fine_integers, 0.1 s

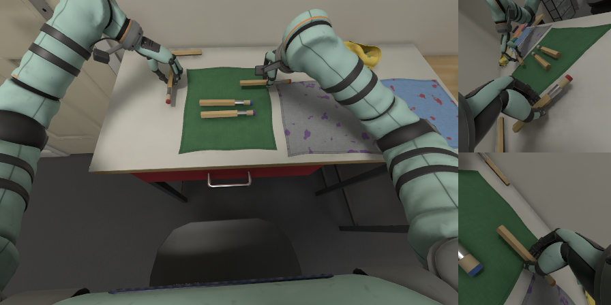R 575 -143 881, 2 0 -100, 100 4 2, 10, tips 13 26 104, 18 49 105, 3 49 105. L 589 138 881, 0 -3 -100, 1 100 -3, 10, tips 13 -28 104, 18 -51 105, 4 -51 105. Base. Head -3 52. Camera 191 -4 1242, 41 -4 -91, -6 -100 1
57465,-14328,88068,21670,22532,273,1029,1297,2644,10443,1773,4931,10518,308,4936,10495,58915,13827,88055,-98,-31370,405,1012,1269,-2826,10432,1812,-5072,10538,391,-5123,10517,0,0,0,-581,9022

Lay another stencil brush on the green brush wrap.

57499,-14248,88535,21674,22535,260,0,1344,3646,10145,1738,4373,10330,328,4610,10373,58935,13782,88600,-103,-31372,406,0,1338,-3771,10151,1758,-4449,10337,403,-4737,10338,-6,10,5,-581,9022
